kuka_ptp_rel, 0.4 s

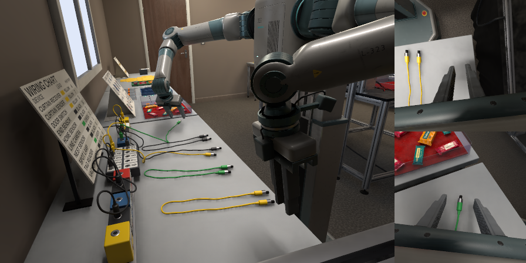R joints 87 47 -127 110 80 -93 10, 416 -436 50, -35 -54 -77, -84 54 0, 64. L joints 100 87 -120 122 86 -81 36, 361 497 128, -17 0 -99, 0 100 0, 24. Torso joints 797. Base. Camera 624 841 447, -22 -90 -36, -96 26 -6

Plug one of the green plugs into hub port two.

R: PTP_REL {A1 -1.22, A2 -0.85, A3 -0.18, A4 -0.91, A5 -0.75, A6 0.46, A7 0.71}
R: GRIP(25.4)
